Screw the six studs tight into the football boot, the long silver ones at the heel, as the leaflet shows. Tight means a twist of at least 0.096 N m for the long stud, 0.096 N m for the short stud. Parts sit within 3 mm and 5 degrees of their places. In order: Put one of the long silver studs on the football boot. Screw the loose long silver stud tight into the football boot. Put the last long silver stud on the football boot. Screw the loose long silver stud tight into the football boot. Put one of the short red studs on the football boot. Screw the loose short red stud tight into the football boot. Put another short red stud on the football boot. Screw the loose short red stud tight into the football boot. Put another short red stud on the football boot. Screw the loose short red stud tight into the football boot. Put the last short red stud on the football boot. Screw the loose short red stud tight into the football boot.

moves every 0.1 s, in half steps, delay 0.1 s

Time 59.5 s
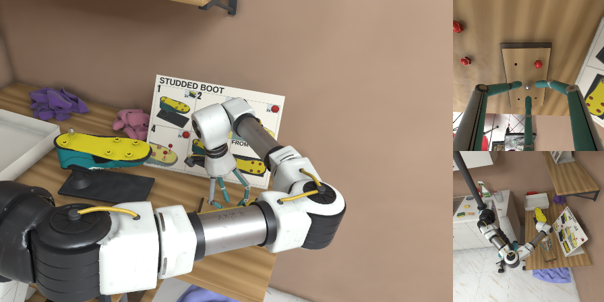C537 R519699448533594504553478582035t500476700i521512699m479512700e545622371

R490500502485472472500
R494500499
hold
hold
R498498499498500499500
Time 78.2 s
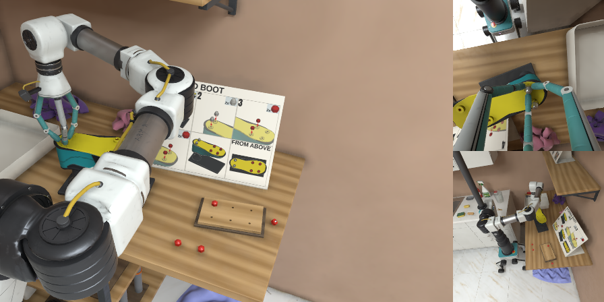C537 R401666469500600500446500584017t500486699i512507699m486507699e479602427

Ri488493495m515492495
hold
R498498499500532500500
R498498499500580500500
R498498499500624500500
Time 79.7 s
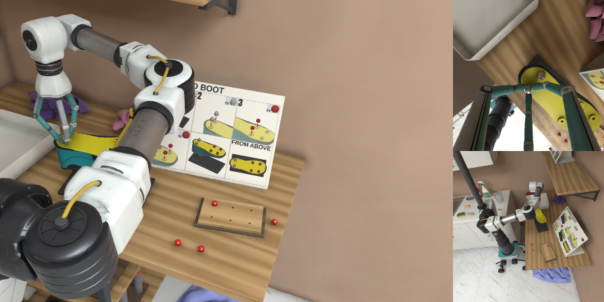C537 R401666470500600500599500484014t500487698i512506699m488507699e479598427

R496498498500666500500
R496498498500666500500
R496498498500666500500
R496498498500666500500i480492492m518485492
R496498498500666500500e500480496
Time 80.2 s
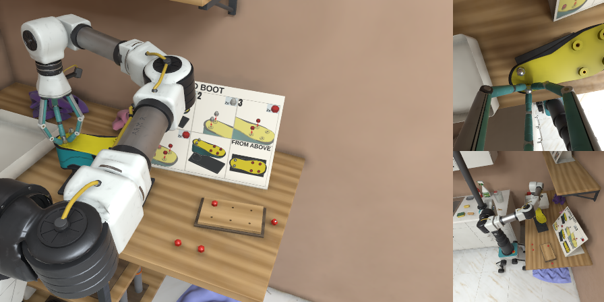C537 R401666470500600500539500408014t500487698i512506699m488507699e479596426

R496498498500668500500
R496498498500668500500
R496498498500668500500
R496498498500666500500
R498498499500666500500
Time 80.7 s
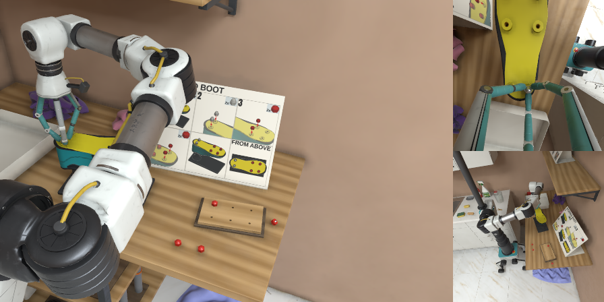C537 R401666469500600500434500425014t500486698i512506698m488506699e478592426

R497498501500664500500i481493493m517486492
R497498501500604500500t500506498i491497497m508493497
R497496501500508500500t500499500i501500500m500501500
R498496499500418500500m499501500
R500494500500366500500t500499500i501501500m499501500
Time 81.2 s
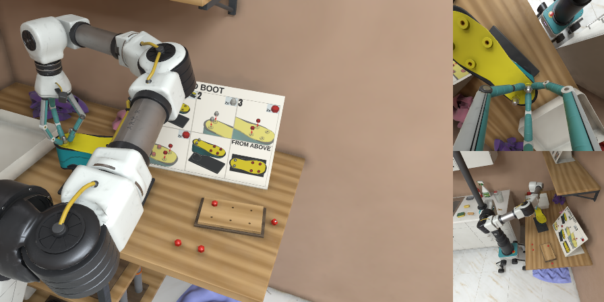C537 R401666470500600500403500476018t500484699i513507699m487507699e478589425

R499494497500344500500t500498500i501501500m498501500
R499492497500338500500
R497494496501334498500t500499500i501500500
R496496498501334498500t500499500i502501500m498501500
R496498498501334498500m498502500
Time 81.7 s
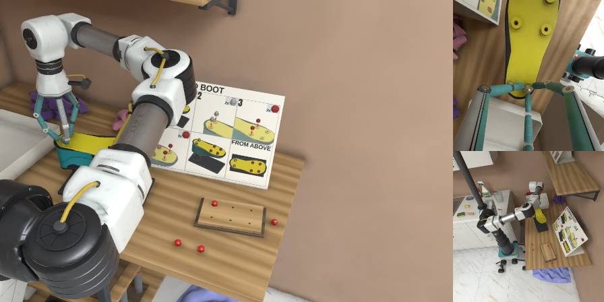C537 R401665470500600500475500403022t500482699i515508699m484508699e479593426

R496498498500334500500t500498501i502502500
R496500498500334500500
R496498498500334500500
R498500499500334500500
R496498498500334500500e499510502
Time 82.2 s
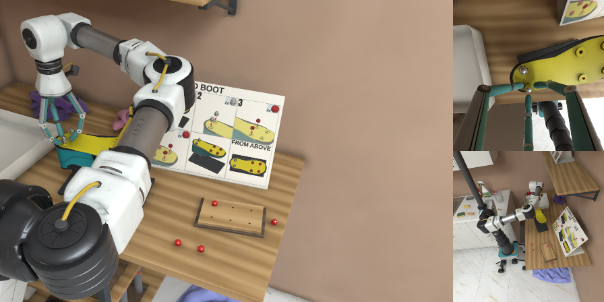C537 R401665470500600500576500435027t500480700i517510699m483510699e479597426

R498498499500334500500
R498498499502334501500
R497498496502332501500
R496500498500332500500
R496498498501334498500
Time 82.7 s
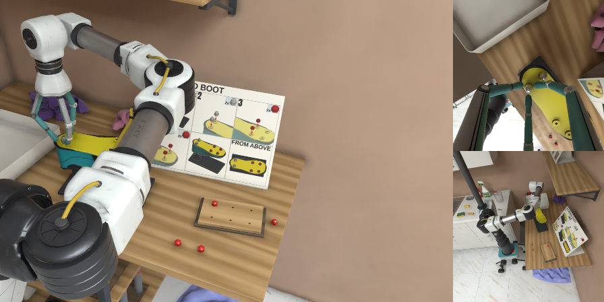C537 R401665470499600500595501530027t500480700i517510699m483510699e479598427

R496500498501334498500
R498500499500334500500
R498502499500334500500
R498502499500334500500t500505500i497498500m504498500
R496504498500334500500
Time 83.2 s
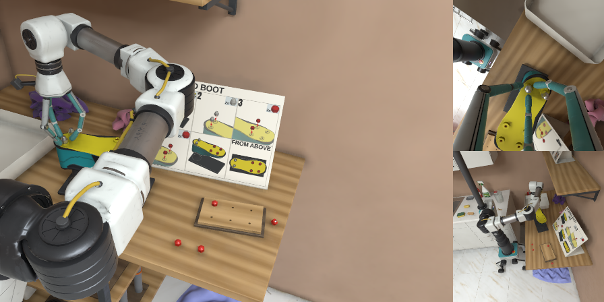C537 R401665470500600500514500599026t500481700i517510699m483510699e479601427

R497504496500364500500t500505500i497498500m504498500
R496502498500412500500t500504500i497498500m504498500
Rt500501500i497498501m500499500
Rt500504498i497498499m504498498
Rt500510496i490494496m513494495
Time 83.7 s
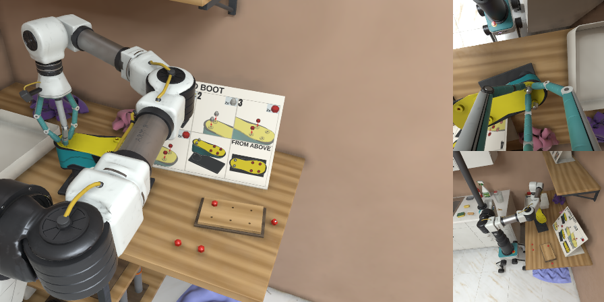C537 R401666469499600500446500584018t500485700i513507700m486507700e479602427

Rt500513495i487493494m517492494
Rt500512496i488493495
R496498498501532498500m515493495
R496498498501580498500
R496498498500624500500t500513496i486491494m517492494
R498498499500650500500t500511497i487494495m514492495
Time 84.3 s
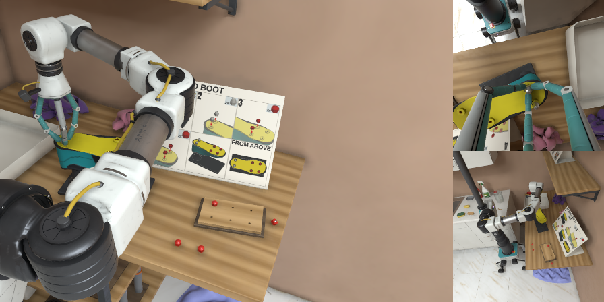C537 R401666469500600500465500594015t500487699i512506699m488508699e478602427

R497498501500660500500m513491495
R497496501500666500500t500513496i484494494m515489494
R498498499500666500500t500515495i482493493m517488493e501486498
R498498499500666500500t500516494i480492492m519487491
R498498499500666500500m519486491
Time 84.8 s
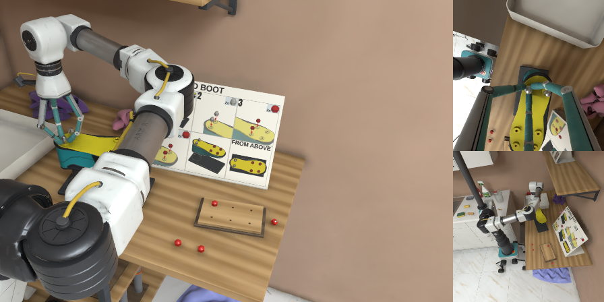C537 R401666469500600500566500575014t500487699i512506699m488508699e478600427

R498498499500666500500
R499498497500668500500
R499496497500668500500
R499496497500666500500
R499498497500666500500
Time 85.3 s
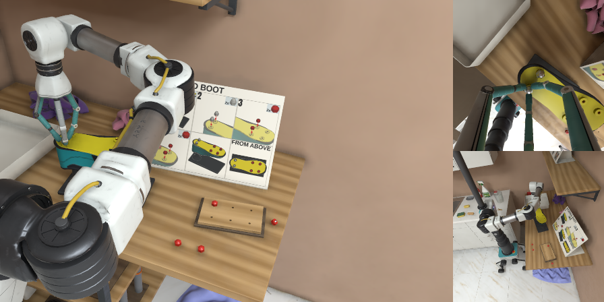C537 R401666470500600500596500472014t500488699i512506699m488508699e479598427

R499498497500666500500i479492491m518486491
R497498496500666500500
R497496496500666500500
R497496496498666499500
R497496496498666499500
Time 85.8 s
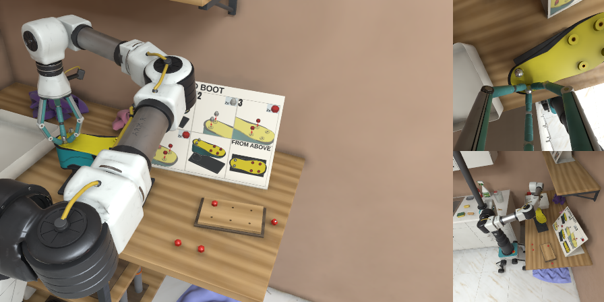C537 R401666470499600500528501404014t500487699i512506699m488507699e479596426

R496496498498666499500i479493492m518486492
R496496498500666500500e495478497
R496496498500668500500
R496496498500668500500
R496496498500666500500t500515495i481493492
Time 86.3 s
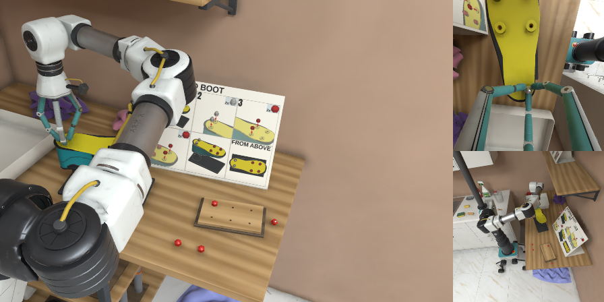C537 R401666470500600500419500442014t500487699i512506699m488507699e479591425

R496496500500606500500t500507498i491496497m509493497
R496496500500510500500t500499500i500499500m501500500
R496494500500422500500i501501500m499501500
R496494498500370500500t500499500i501501500m499501500
R496492498500350500500t500499500i501501500m498501500
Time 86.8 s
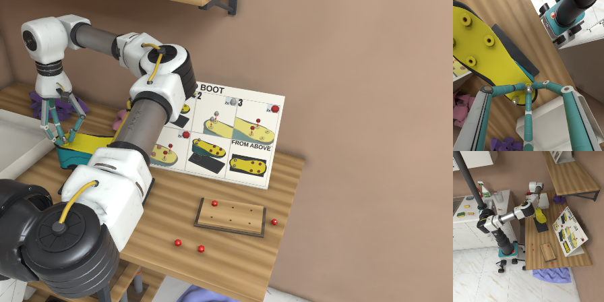C537 R401666470500600500403500477018t500485699i514507699m487507700e478590425

R498494499501344498500t500498500i502501500m497502500
R498496499501342498500t500498499
R497498496501340498500t500498500
R497498496500340500500t500498500i501501500m499500500
R499498497500340500500i501501500m499500500
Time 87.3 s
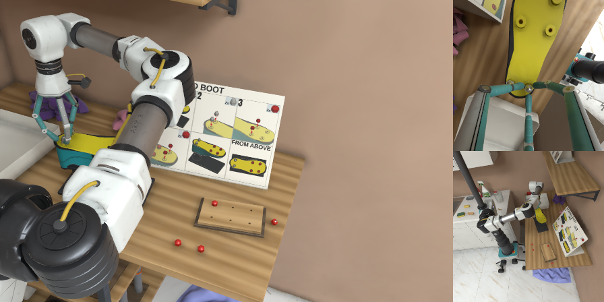C537 R401665470500600500470500405024t500482699i516509699m484510700e478594426

R498498499500340500500t500499500i501501500
R498498499500340500500
R498500499500340500500
R498498499500340500500
R498498499502340501500
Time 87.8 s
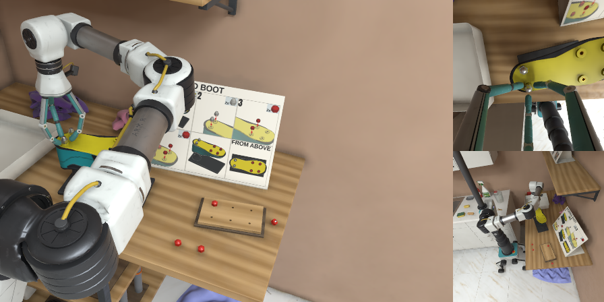C537 R401665470500600500570500428026t500481699i517510699m483510700e479597427

R498498499502340501500
R497498496500340500500
R496498498501340498500
R496500498501340498500
R496498498500340500500
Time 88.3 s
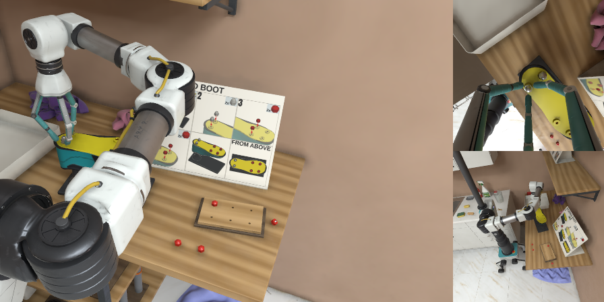C537 R401665470500600500596500528026t500481699i517510699m483510700e479599427

R496500498500340500500
R498500499500340500500m501500500
R498502499500340500500t500504500i496498500m505498500
R497504496500340500500
R497502496500370500500t500504500i496498500m505497500
